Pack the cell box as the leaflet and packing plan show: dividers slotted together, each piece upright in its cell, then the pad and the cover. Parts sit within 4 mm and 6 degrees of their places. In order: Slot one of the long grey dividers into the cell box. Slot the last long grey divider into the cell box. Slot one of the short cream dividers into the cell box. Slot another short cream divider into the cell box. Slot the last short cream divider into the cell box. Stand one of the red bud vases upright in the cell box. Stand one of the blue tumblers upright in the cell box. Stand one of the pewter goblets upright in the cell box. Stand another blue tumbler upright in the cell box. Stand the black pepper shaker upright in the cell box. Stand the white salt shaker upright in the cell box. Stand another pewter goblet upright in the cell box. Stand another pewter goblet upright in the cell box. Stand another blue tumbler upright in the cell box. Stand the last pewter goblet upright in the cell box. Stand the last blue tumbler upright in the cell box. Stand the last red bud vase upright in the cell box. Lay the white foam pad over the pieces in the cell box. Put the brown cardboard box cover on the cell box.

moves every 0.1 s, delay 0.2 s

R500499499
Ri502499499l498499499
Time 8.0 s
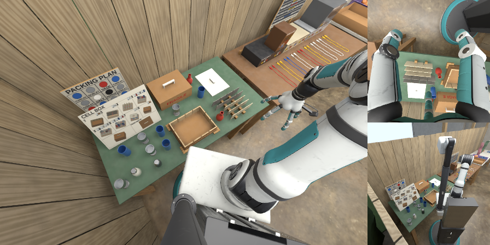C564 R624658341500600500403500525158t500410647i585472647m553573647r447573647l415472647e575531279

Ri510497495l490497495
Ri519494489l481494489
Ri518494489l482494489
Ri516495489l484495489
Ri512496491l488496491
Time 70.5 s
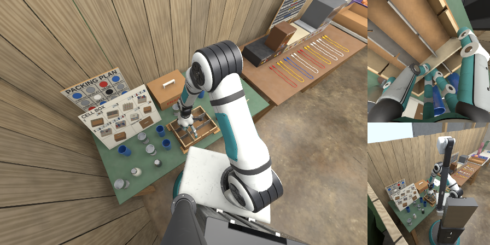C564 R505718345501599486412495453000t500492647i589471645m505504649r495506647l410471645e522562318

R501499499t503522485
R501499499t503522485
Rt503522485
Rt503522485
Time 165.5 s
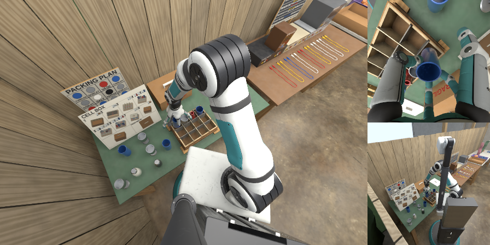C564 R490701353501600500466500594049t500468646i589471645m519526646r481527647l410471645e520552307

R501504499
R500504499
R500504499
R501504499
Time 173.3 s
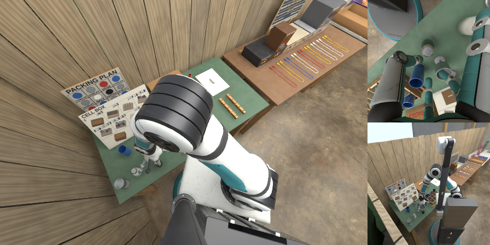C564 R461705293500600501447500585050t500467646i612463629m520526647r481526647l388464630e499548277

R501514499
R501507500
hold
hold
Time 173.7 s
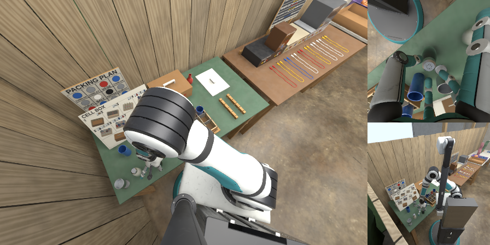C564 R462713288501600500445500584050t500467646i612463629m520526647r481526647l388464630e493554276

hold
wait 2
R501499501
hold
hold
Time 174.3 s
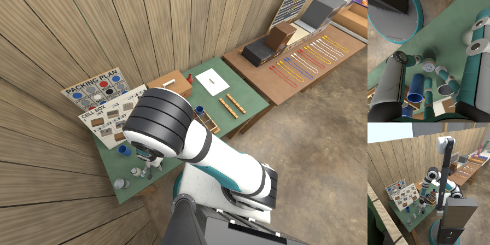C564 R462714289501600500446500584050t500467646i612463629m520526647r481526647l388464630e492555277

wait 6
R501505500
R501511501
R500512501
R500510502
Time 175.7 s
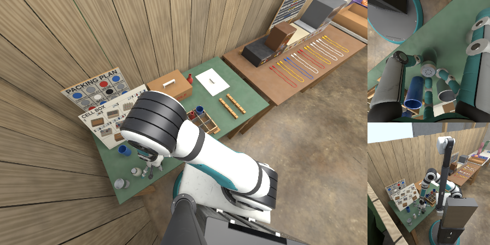C564 R461719289501600500446500584050t500467646i612463629m520526647r481526647l388464630e489559279

Rt500505500m496496500r503495500
Rm496495500
Rt500505500m497495500r504495500
Rt500505500m497495500r504495500
Rt500505500m497495500r504495500
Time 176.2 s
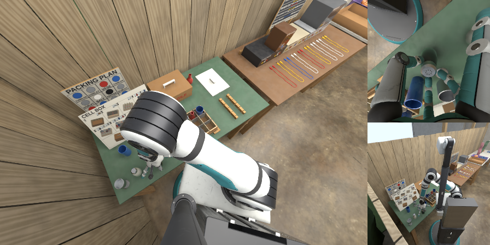C564 R461719289501600500446500584042t500471646i612463629m517523647r483523647l388464630e489559279

Rt500499500m496495500r504495500
Rm499499500r504495500
Rm499500499r504495500
R501500500t500501500m498498499r501499499
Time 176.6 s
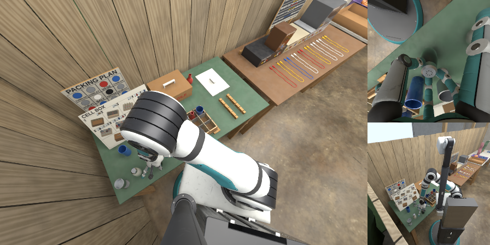C564 R461719289501600500446500584032t500474647i612463629m514519648r487518647l388464630e489559279

Rt500506498i499501501m496494497r503496497l500500499
Rt500510497i495502504m495492497r504495496l503501503
Rt500510496i494502505m495492496r504493496l506502506
Rt500510496i494502505m494492496r504493496l507502506
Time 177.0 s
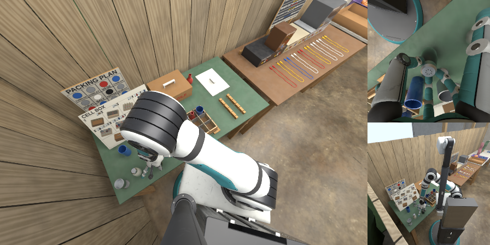C564 R461719289500600500446500584030t500472647i612463630m513518647r489515647l389464631e489559279

Ri494502505l506502505
Ri494502505l506502504
Ri494502504r505494496l504501503
Ri494502504
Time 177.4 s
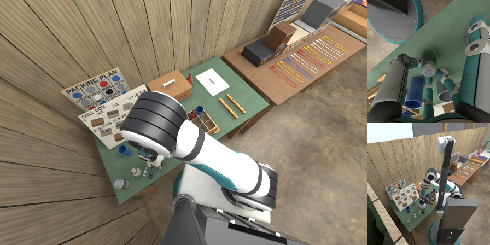C564 R461719289501600500445500584028t500474647i605466635m512517647r489515647l396466637e489559279

R501498500i493502504l503501502
R501492500i493502504l501501501
R501485499i493502504
R501475499i494502503r504494497l501500500
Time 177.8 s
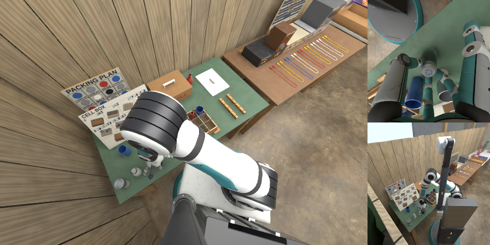C564 R461719289501600500446500584028t500473647i598468640m512517647r489515646l400467640e489559279

R500465499t500510495m495491495l500499500
R501456500t500512494i497501501m494490494r505493496
R502452504t500513494m493489494r506492495l502501501
R506458518t500513494l500501500
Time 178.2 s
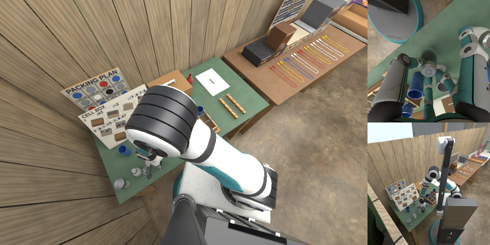C564 R461709289500600500446500584028t500474647i591471644m512517647r489515647l402468641e496551276

R508468534
R509482544l501501501
R510493548
R516499548
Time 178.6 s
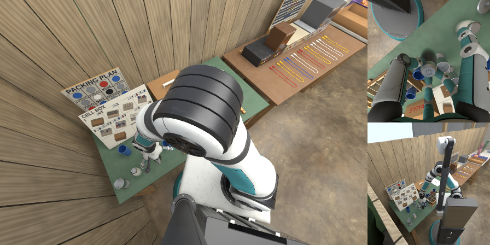C564 R463692297500600500445500584028t500474646i589471645m512517647r489515647l402468641e509540275

R523500546m493489493l499499499
R531500540
R536499533
R541499529501500500500l501500500
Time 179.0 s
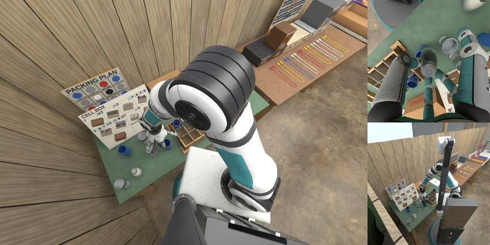C564 R470690317500600499446501584027t500474646i589471645m512517647r489515646l403469642e513541284

R544500528
R544501528l503501502
R542501528l504501502
R541501527
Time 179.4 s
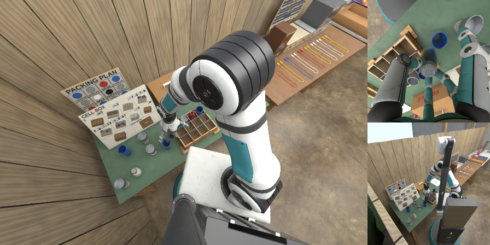C564 R486691331500600500446500584027t500474646i589471645m511517647r489514646l403468642e521540291

R542500527
R543498528l502501501
R543497529
R542498527l503501501
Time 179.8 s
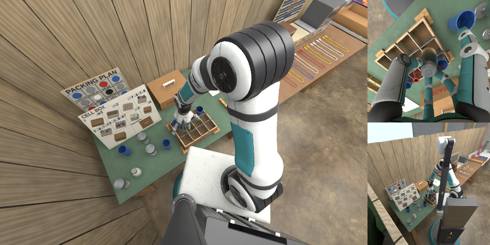C564 R504691343500600500445500584027t500474646i589471645m511517647r489514646l407470644e530541298

R539501525
R530510517
R518518510
R508518503
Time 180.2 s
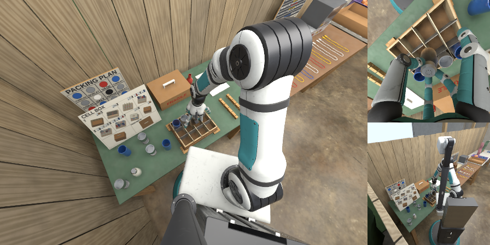C564 R522691355500600500445500584027t500474646i589471645m511517646r489514646l410471645e538542303

R502513500
R500506499
hold
Rt499514493m493488493r506493496
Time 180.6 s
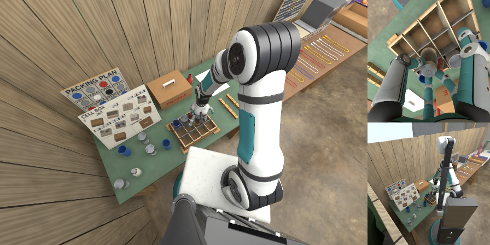C564 R527699358500600500445500584027t500474646i589471645m511517646r489514646l411471645e539547310

hold
hold
hold
R500499498
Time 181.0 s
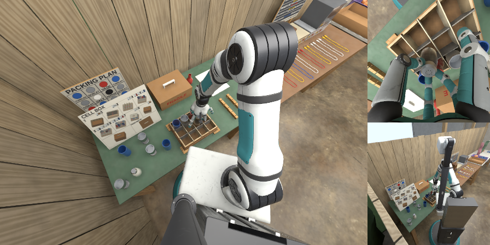C564 R526699358500600500445500584027t500474646i589471645m511517646r489515647l411471645e539547310

hold
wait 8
R501500499
R502501499
R502502499
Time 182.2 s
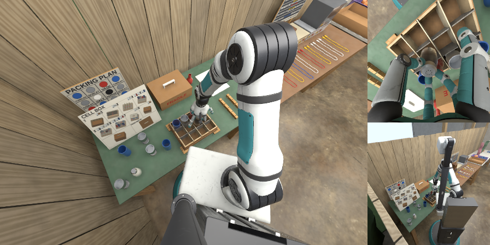C564 R526699358500600500446500584027t500474646i589471645m511517647r489515647l411471645e539547310

R501502500
R500503500
R500504499
R501504498
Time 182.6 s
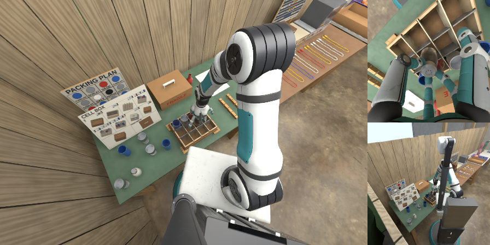C564 R527701358500600500446500584027t500474646i589471645m511517647r489515647l411471645e539548311

R501504498
R501504498
R501504499
R501504499t499514493r506494496
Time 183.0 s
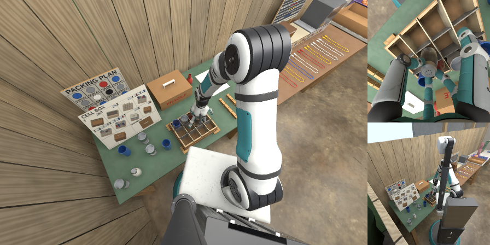C564 R527703358500600500446500584027t500474646i589471645m511517647r489515647l411471645e538549313

R501504499
R501504499
R500504499
R500504499
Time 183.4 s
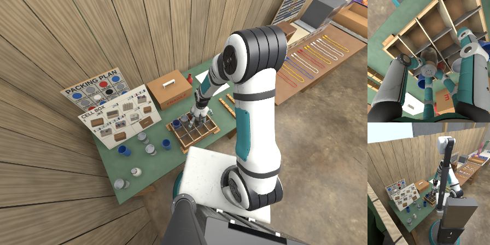C564 R527705358500600500446500584027t500474646i589471645m512517647r489515647l411471645e538551314

R500503499
R501504500
R501504500
R501504499
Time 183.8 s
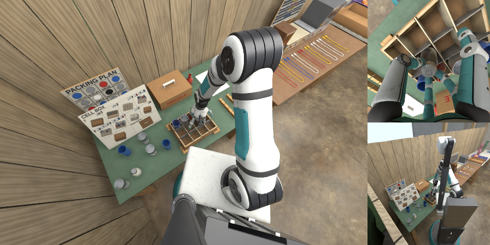C564 R526707358500600500446500584027t500474646i589471645m512517647r489515647l411471645e538552315

R501504498
R501505498
R501505499
R501505499
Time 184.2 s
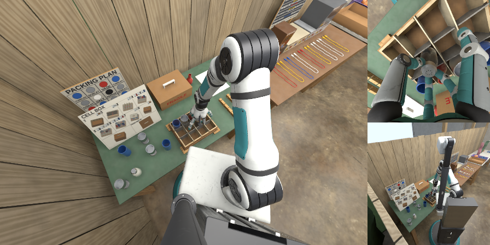C564 R527710358500600500446500584027t500474646i589471645m512517647r489515647l411471645e537554317

R501504499
R500504499
R500504499
R500504498
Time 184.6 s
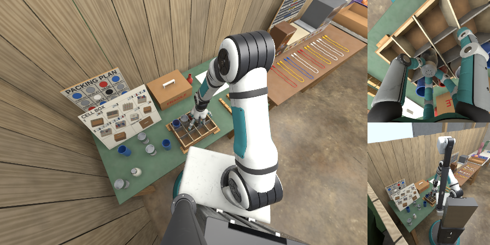C564 R527713358500600500446500584027t500474646i589471645m512517647r489515647l411471645e537556319

R501503498
R501504498
R501504499
R501504500
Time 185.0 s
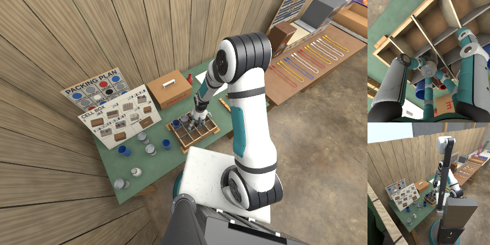C564 R527715358500600500446500584027t500474646i589471645m512517647r489515647l411471645e537558320

R501503500
R500502499
R500501498t499513494r505494497
R501501498t499514494
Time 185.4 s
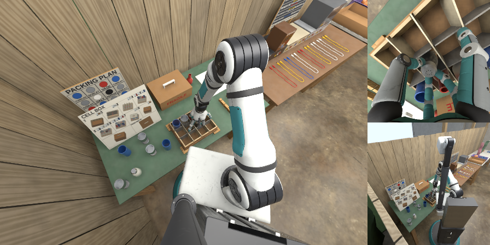C564 R527717358500600500446500584027t500474646i589471645m512517647r489515647l411471645e536560321

Rt499514493
R500500499t499514493
Rt499513493
R501499499t499513493
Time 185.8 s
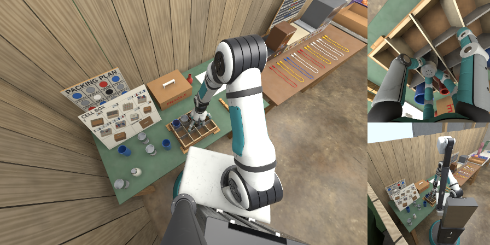C564 R527718358500600500446500584027t500474646i589471645m512517647r489515647l411471645e536560322

Rt499513493
Rt499513494
Rt499513494r506494496
Rt499513494
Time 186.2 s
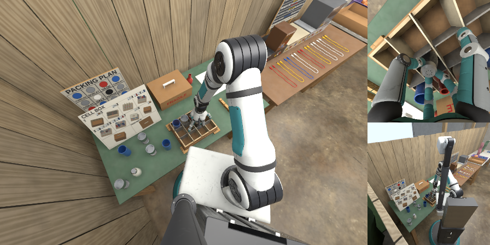C564 R527718358500600500446500584027t500474646i589471645m512517647r489515647l411471645e536560322

Rt499513494
Rt499513493
Rt499514493r505494496
Rt499514493
Rt499513494
Rt499513494
Rt499513494
Rt499507497m496494496r503497498
Rt500501500m499500500r500500501
Rt500499500m500501500r500501500
Rr499501500
Rt500499499m501500499
Rm501501499r499501499
Rt500495500i502499499m503504500r497504500l498500499
Rt500494500i511496494m505506500r495507500l488496494
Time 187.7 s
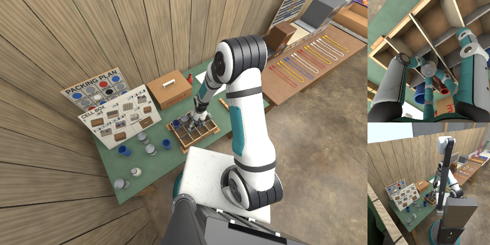C564 R527718358500600500446500584031t500472646i589471645m513519647r488516647l411471645e536560322

Ri516495491m504505500r495507500l487496492
Rt500499500i516495490r496505500l485495490
Rt500501500i512496491l488496490
Rt500503500i509497493l490497492
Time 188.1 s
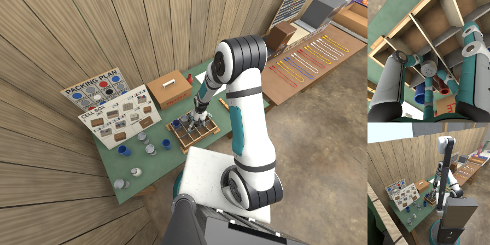C564 R527718358500600500446500584045t500466646i601467639m517524646r484522647l400468639e536560322

Rl493498495
Rt500502500i504499497
hold
R500495499
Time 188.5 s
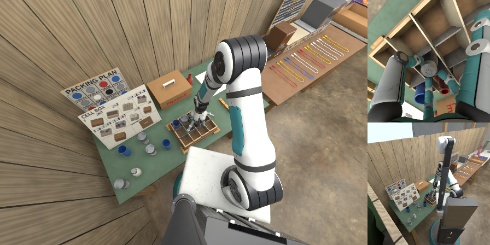C564 R527718358500600500446500584045t500469646i611464630m518525646r482524647l388464630e536560322

R500489498l499499498
R500480497t500496501m502503501r498503500l498499498
R498471496l497499497
R490470492500499501500i502499498m502503500r498503500
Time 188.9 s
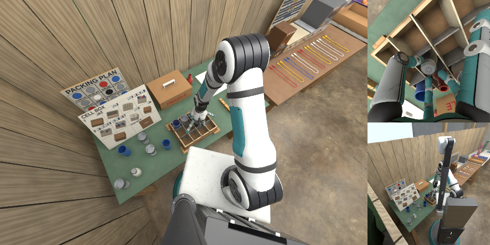C564 R526715358500600500446500584045t500470646i612464630m518525646r482524647l389464631e536559320

R477477484500497501500t500499500l498500498
R467486477500496500500
R461493473500495500500i500500499
R460497471500495500500l497499497
